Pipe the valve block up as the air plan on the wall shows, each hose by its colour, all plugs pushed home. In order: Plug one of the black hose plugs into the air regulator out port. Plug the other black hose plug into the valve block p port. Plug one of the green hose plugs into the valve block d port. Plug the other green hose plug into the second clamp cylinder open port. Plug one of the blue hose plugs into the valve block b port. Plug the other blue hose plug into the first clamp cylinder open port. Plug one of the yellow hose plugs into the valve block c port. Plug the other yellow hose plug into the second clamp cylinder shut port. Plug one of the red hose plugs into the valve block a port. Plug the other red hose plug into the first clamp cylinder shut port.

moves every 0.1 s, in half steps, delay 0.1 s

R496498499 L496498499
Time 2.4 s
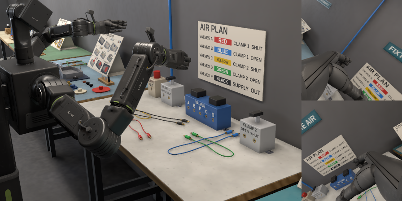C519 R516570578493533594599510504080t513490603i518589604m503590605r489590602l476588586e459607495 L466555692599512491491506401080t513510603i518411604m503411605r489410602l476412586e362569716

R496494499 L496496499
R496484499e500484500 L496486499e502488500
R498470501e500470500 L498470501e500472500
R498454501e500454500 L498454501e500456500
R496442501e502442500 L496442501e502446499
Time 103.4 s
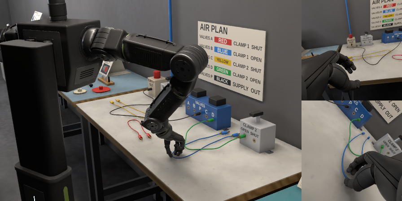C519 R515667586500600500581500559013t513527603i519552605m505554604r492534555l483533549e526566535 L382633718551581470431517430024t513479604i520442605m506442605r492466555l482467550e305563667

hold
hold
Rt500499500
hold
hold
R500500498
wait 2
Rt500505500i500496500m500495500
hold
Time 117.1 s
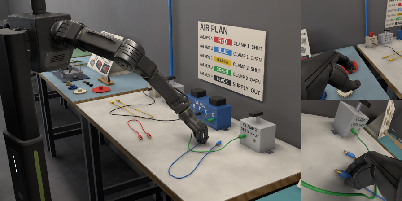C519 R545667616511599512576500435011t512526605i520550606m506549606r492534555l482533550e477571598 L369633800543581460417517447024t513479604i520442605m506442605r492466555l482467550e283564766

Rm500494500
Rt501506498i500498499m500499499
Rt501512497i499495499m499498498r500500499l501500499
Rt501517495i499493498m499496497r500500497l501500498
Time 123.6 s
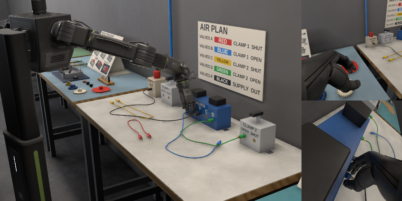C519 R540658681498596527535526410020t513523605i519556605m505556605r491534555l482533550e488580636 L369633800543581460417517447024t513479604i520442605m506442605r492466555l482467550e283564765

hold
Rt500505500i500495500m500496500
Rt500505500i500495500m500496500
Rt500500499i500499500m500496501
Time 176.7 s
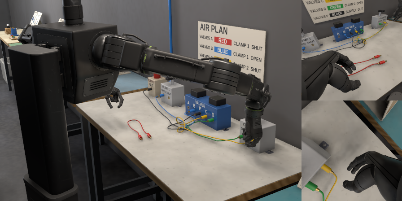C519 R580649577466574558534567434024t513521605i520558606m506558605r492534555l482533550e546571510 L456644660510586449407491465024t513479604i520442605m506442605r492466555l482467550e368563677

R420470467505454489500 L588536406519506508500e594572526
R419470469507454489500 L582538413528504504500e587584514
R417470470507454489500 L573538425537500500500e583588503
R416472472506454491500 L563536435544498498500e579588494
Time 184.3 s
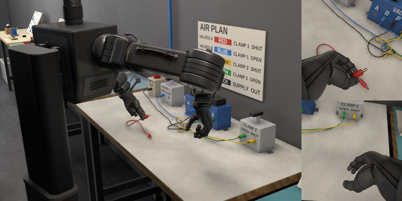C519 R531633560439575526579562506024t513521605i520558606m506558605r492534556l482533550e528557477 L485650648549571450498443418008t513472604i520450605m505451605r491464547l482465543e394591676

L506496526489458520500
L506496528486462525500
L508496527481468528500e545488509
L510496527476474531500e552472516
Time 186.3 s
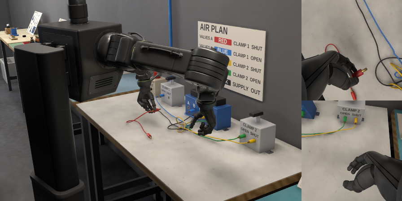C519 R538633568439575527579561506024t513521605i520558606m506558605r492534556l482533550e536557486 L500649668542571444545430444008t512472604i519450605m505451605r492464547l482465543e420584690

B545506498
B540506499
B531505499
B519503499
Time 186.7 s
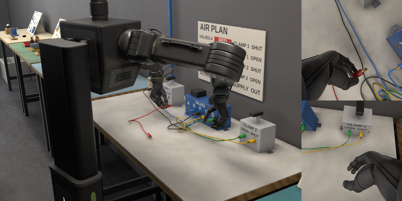C519 R551633583439575527578562505024t513521605i520558606m506558605r492534556l482533550e546557499 L513650682541571443545430445008t512472604i519450605m505451605r492464547l482465543e431584703

hold
hold
hold
hold
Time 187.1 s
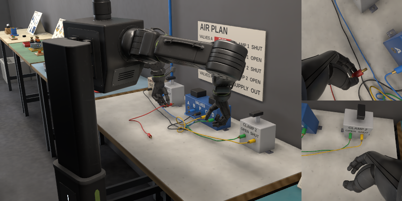C519 R550633582440575527579561506024t513521605i520558606m506558605r492534556l482533550e547557500 L512649682542571444545430444008t512472604i519450605m505451605r492464547l482465543e432584705

hold
hold
hold
hold
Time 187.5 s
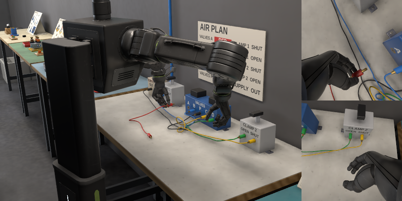C519 R551633584439575527578562505024t513521605i520558606m506558605r492534556l482533550e548557500 L513650683541571443545430445008t512472604i519450605m505451605r492464547l482465543e433584705

L506514501e517498498
L519532508e532500495
L529546515e541506491
L531546516t502491497i499506498m500505497
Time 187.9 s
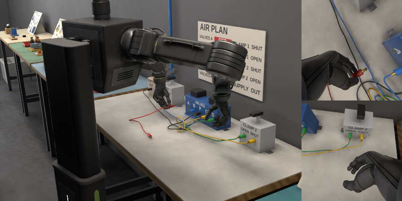C519 R551633583439575527579562505024t513521605i520558606m506558605r492534556l482533550e548557500 L516654684541571443545430444008t512472604i519450605m505451605r492464547l482465543e437584704

L520532511t502489497i499507498
Lt502488496m500506497
R496498499 L500504500
Lt501492498i499505498m500503499
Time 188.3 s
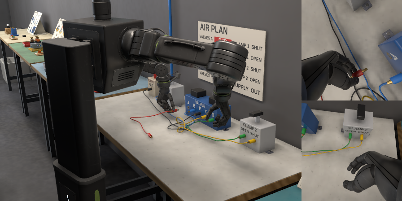C519 R551633583439575527579562505024t513521605i520558606m506558605r492534556l482533550e547557500 L519658685541571443545430445008t513472604i519450605m506452604r492464547l482465543e440585703

hold
hold
hold
L516500512503500497500
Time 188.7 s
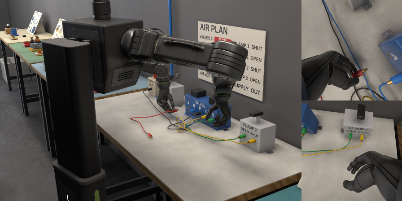C519 R551633583439575527579562505024t513521605i520558606m506558605r492534556l482533550e548557500 L519658685541571444545430444008t513472604i519450605m506451605r492464547l482465543e440585703

L534500522503500495500
L543500527504500493500
L544500525
L538500521t501489496i499506498m499504498
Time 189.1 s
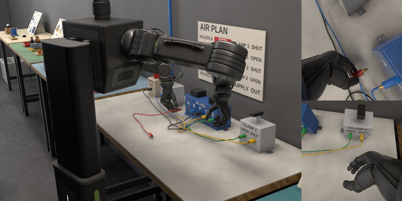C519 R551633583439575527579562505024t513521605i520558606m506558605r492534556l482533550e548557500 L525658689543571444543430443008t513472604i519450605m506451605r492464547l482465543e444586701

L531500518t501491497
L525498514t501489497
L520498511t501492498i499505499m500503499
L519498508
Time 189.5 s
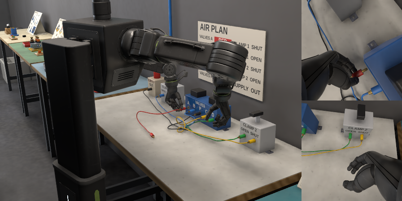C519 R551633583439575527579562505024t513521605i520558606m506558605r492534556l482533550e548557500 L530658692544571445542429443008t513472604i519450605m505451605r492464547l482465543e449586699

L517498508502500499500
L517498508
L520496509t503490497i500506498m500505498
Lt503489496i500507497
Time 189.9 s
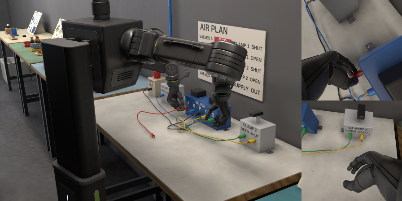C519 R550633583440575527579561506024t513521605i520558606m506558605r492534556l482533550e548557500 L532658693543571445543430443008t510471604i519450605m505450605r492464547l482465543e451587698

Lt505488496i499508497m500507497
L510500502i499506498m500509496
hold
Lt501493498m500503499
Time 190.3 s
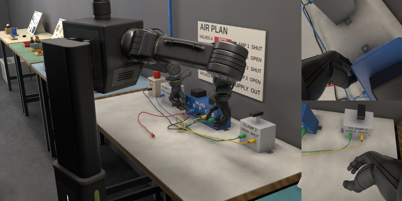C519 R552633583439575527578562505024t513521605i520558606m506558605r492534556l482533550e548557500 L535659694544571445542430443000t514463602i519455604m505456602r492464547l482465543e453587697

Lm499501500
Lt499504503i501500502m500500503r500503508l501502507
Lt499503503
L498498501t499501502i501503501m500502501
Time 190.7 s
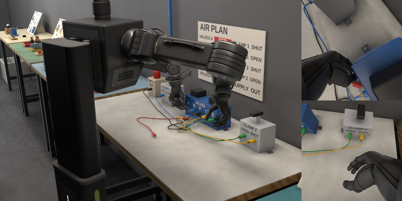C519 R551633583439575527579562505024t513521605i520558606m506558605r492534556l482533550e548557500 L534658694544571445542430442000t513466604i520454606m505456605r492466553l482467548e453587698

Lm500501500r500500502
Lt501494498i499505498m500504498
L496498499t501488495i498507497m499507497r500500498l500500498
Lt501486494i498507497m499508496
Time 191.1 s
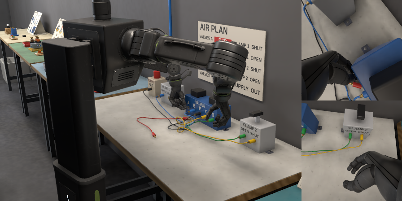C519 R551633583439575527579562505024t513521605i520558606m506558605r492534556l482533550e548557500 L534658694544571445542430443000t513464604i520458605m505458605r492466555l482467549e453586698

L485496494504504501500t501490496i499504498m500504498
L472494487507508504500t500502499i500496500m501495500r500500501l500500501
L465492483513516507500t500512501i501490501m500487501
L469492484518524510500t500514501i500488501m500487501r500500502
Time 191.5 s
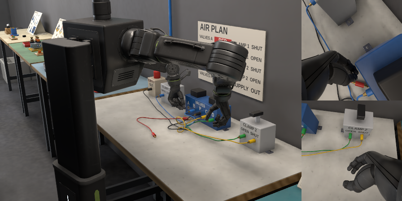C519 R551633583439575527579562505024t513521605i520558606m506558605r492534556l482533550e548557500 L531658693541574446541433438000t513466603i520454605m506453605r492467554l482467549e450586699

L478492487524532512500i500491500l500500501e509474506
L484494490528536511500m500496500e523466506
L488496491530536511500e526464502
L488496489531536509500e531462501
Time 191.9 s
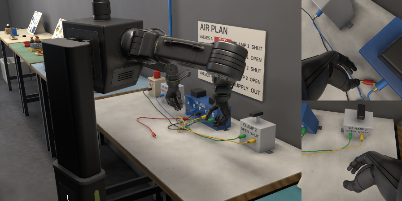C519 R551633583439575527579562505024t513521605i520558606m506558605r492534556l482533550e548557500 L528657691526584452531446422019t513477604i520445605m505444605r492467555l482467550e453581700

L488496489531538507500e527464500
L488496489532538505500e523472499
L491498488532538503500e525470498
L491500486532538503500e526470496
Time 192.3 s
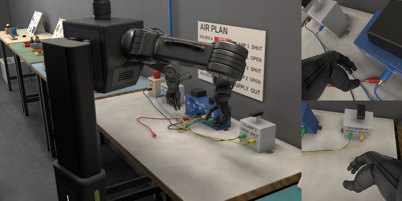C519 R551633583439575527579562505024t513521605i520558606m506558605r492534556l482533550e548557500 L526657689514592464514462409020t513477604i520445605m505444605r492467555l482467550e456575700

L493502486533536502500e526474494
L495502485531538499500e522484493
L495504485531538497500e516492493
L497504485530538493500e514496493
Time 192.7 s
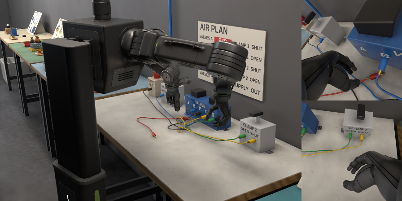C519 R551633583439575527579562505024t513521605i520558606m506558605r492534556l482533550e548557500 L525658687508598480493480402020t513477604i520445605m505444605r492467555l482467550e460572699

L498506483530536493500
L500506484531536491500
L499506487522528493500
L499504494514518495500
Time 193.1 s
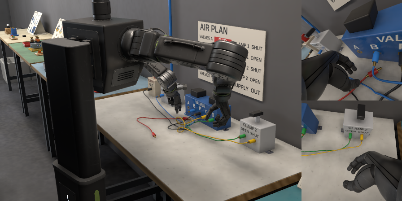C519 R551633583439575527579562505024t513521605i520558606m506558605r492534556l482533550e548557500 L525659685509599495473497404020t513477604i520445605m505444605r492467555l482467550e462572698

hold
hold
L496498499
hold
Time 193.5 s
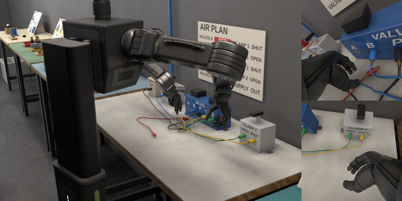C519 R551633583439575527579562505024t513521605i520558606m506558605r492534556l482533550e548557500 L526659685510599497470500405020t513477604i520445605m505444605r492467555l482467550e462572698

hold
L504510499
L511520496
L515528495
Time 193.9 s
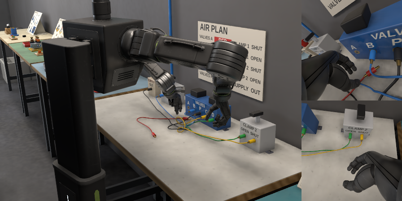C519 R551633583439575527579562505024t513521605i520558606m506558605r492534556l482533550e548557500 L526661685510599497470500405020t513477604i520445605m505444605r492467555l482467550e463574697

L518530494
L518526494
L516522493
L515514495500498498500
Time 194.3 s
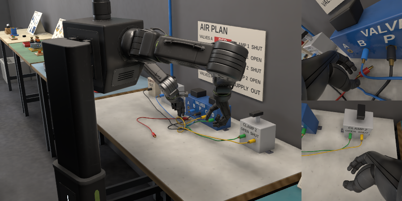C519 R551633583439575527579562505024t513521605i520558606m506558605r492534556l482533550e548557500 L530665684510599497470500405020t513477604i520445605m505444605r492467555l482467550e465577694

L514512495
L511510496
L507508497500500500500
hold
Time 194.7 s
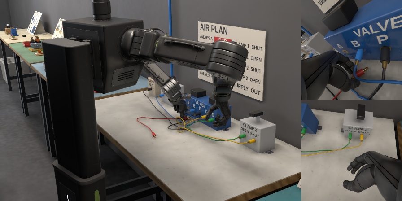C519 R551633583439575527579562505024t513521605i520558606m506558605r492534556l482533550e548557500 L532667683510599497470500404020t513477604i520445605m505444605r492467555l482467550e467579692

L498502500
Le507496497
hold
hold
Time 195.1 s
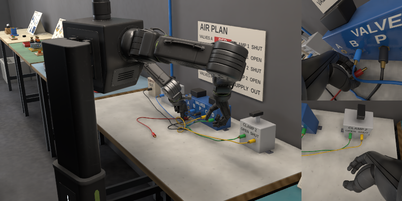C519 R551633583439575527579562505024t513521605i520558606m506558605r492534556l482533550e548557500 L532667683510599497470500404020t513477604i520445605m505444605r492467555l482467550e468579692

hold
hold
L498500500t500495500i500505500m500505500
hold
Lt500495500i500505500m500505500
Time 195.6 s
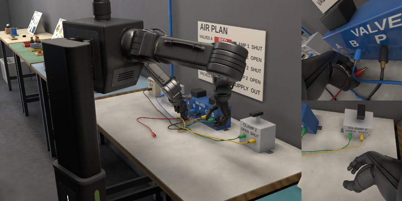C519 R551633583439575527579562505024t513521605i520558606m506558605r492534556l482533550e548557500 L532668683510599497470500404013t513474604i520448605m506448605r492467555l482467550e468579692

Lt500496500i500505500m500505500
Lt500501500i499500500
L498500500m500504501
Lt500498499i499501499m500501500
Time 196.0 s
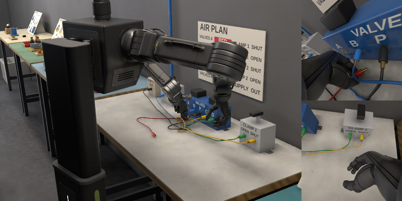C519 R551633583439575527579562505024t513521605i520558606m506558605r492534556l482533550e548557500 L532667683510599497470500404011t513474605i520449606m506452605r492467555l482467550e468579692

Lt500491498i500506499m500501499
Lt501485496i499508498m499503498r500500498l500500498
Lt502483494i499509497m499506497l501500498
Lt502485495i498509497r500500497
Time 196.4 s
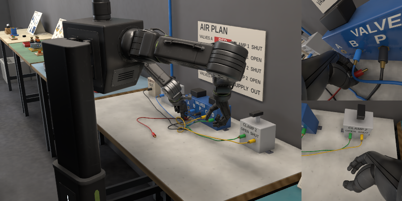C519 R551633583439575527579562505024t513521605i520558606m506558605r492534556l482533550e548557500 L532668683510599497470500405007t512471604i520451606m505452605r492467554l482467548e468579692

Lt502485495l501500498
Lr500500498
Lr500500498l500500498
hold
Lr500500498l500500498
L489492502499498498500
L474476506497496495500
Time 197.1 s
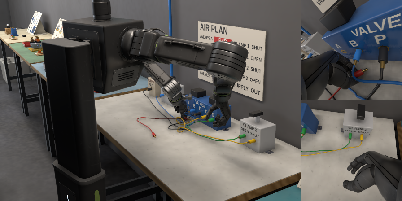C519 R551633583439575527579562505024t513521605i520558606m506558605r492534556l482533550e548557500 L532668683510599497470500404007t512471604i520451606m505452605r492467550l482467545e468579692

L465468510492494490500r500499498l500499499
L462470512485488484500
L469478509479484477500
L476484507474478471500
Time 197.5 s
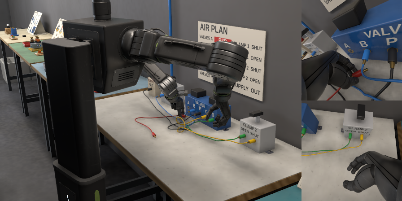C519 R551633583439575527579562505024t513521605i520558606m506558605r492534556l482533550e548557500 L528663684517598492475497403007t512471604i520451606m505452605r492466548l482466544e460576698

L481488504472476469500e445508524
L481492504472472469500r500499499l500499499e444514520
L483492502474470471500e441526515
L481492504473466477500e442532511
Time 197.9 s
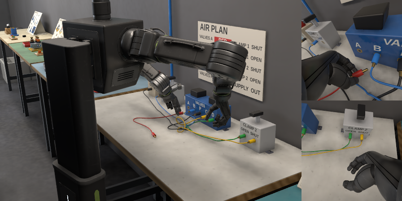C519 R551633583439575527579562505024t513521605i520558606m506558605r492534556l482533550e548557500 L525661685535592481487485402007t512471604i520451606m505452605r492465547l482465543e450579702

L479490503473464483500e453524507
L479488503474462490500r499499500
L479486501472460496500
L479486501471460499500
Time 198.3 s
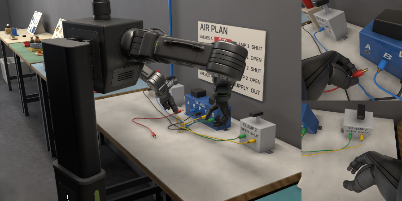C519 R551633583439575527579562505024t513521605i520558606m506558605r492534556l482533550e548557500 L523659685548585476506470405007t512471604i520451606m505452605r492465547l482465543e443582703

L478488499470460503500
L478488499470462505500
L478488499467466509500
L477490501464472512500e488488507
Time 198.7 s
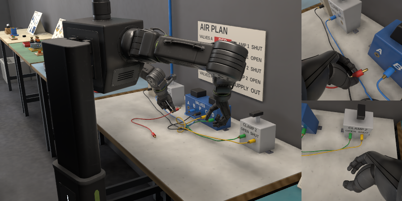C519 R551633583439575527579562505024t513521605i520558606m506558605r492534556l482533550e548557500 L520657685552581474527455415007t512471604i520451606m505452605r491464547l482465543e440582704

L479494501461480516500e492488506
L484500500459488517500e495488505
L489504502457496519500
L495508503457500517500
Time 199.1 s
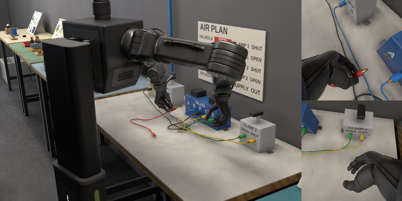C519 R551633583439575527579562505024t513521605i520558606m506558605r492534556l482533550e548557500 L517657685549579462541441431007t512471604i520451606m505452605r491464547l482465543e439580705

L504508507464504512500
L512508509471504508500
L514504510483502504500
L511502507
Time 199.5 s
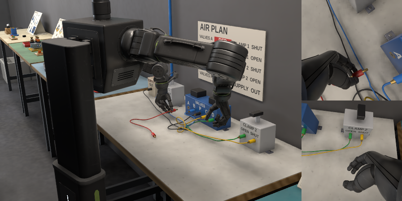C519 R551633583439575527579562505024t513521605i520558606m506558605r492534556l482533550e548557500 L518658685542573446545431443007t512471604i520451606m505452605r491464547l482465543e441581704

hold
hold
hold
hold
hold
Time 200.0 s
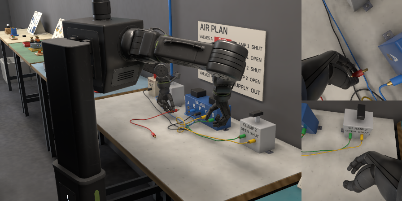C519 R551633583439575527579562505024t513521605i520558606m506558605r492534556l482533550e548557500 L519658686542572444545430445007t512471604i520451606m505452605r491464547l482465543e442581704

hold
L500500500
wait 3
L515498508501498496500
L533498518503496495500
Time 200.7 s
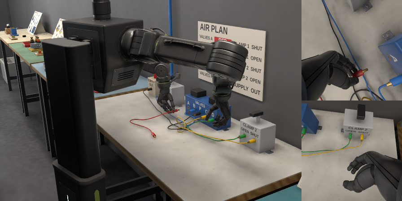C519 R551633583439575527579562505024t513521605i520558606m506558605r492534556l482533550e548557500 L520658686542572444545430445007t512471604i520451606m505452605r491464547l482465543e442581703

L542500522503494495500
L542500522503494495500
L537498519
L529498515
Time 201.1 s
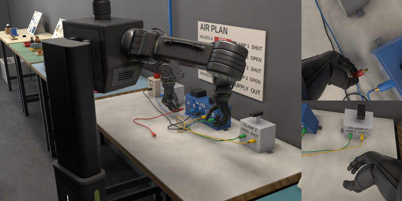C519 R551633583439575527579562505024t513521605i520558606m506558605r492534556l482533550e548557500 L527659690546571447545430445007t512471604i520451606m505452605r491464547l482465543e447582702

L518498510
hold
hold
hold
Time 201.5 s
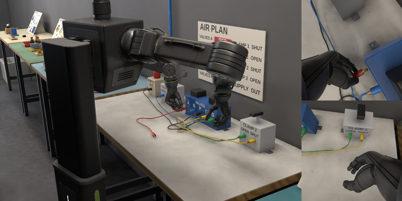C519 R551633583439575527579562505024t513521605i520558606m506558605r492534556l482533550e548557500 L530659691546571447545430445007t512471604i520451606m505452605r491464547l482465543e449583701

hold
L501498502
L507498506
L513498507
L513498507
hold
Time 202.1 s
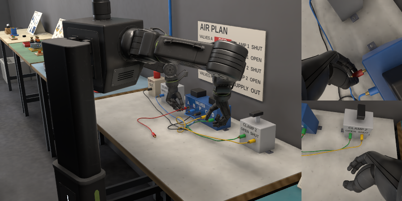C519 R551633583439575527579562505024t513521605i520558606m506558605r492534556l482533550e548557500 L531658692546571447545430445007t512471604i520451606m505452605r491464547l482465543e451583700

L503498503502500499500
hold
hold
hold
